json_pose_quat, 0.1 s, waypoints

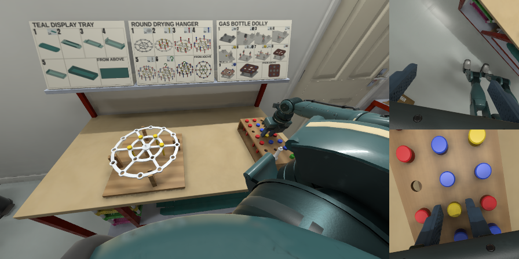R 259 -665 926, 18 -11 -98, -51 -86 0, 35. L 406 398 1162, 0 0 -100, 0 -100 0, 110. Base. Head -37 42. Camera 96 -51 1410, 59 -45 -67, -61 -79 0
{"right": {"position": [0.259, -0.665, 0.926], "rotation": [0.028, 0.959, -0.261, 0.102], "gripper": 0.035}, "left": {"position": [0.406, 0.398, 1.162], "rotation": [0.000, -1.000, -0.001, 0.000], "gripper": 0.110}, "base": [0.000, 0.000, 0.000], "head": [-0.653, 0.728]}

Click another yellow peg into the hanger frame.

{"right": {"rotation": [0.028, 0.959, -0.263, 0.103], "gripper": 0.000}, "left": {"position": [0.406, 0.398, 1.161]}, "base": [0.000, 0.001, 0.001], "head": [-0.640, 0.730]}
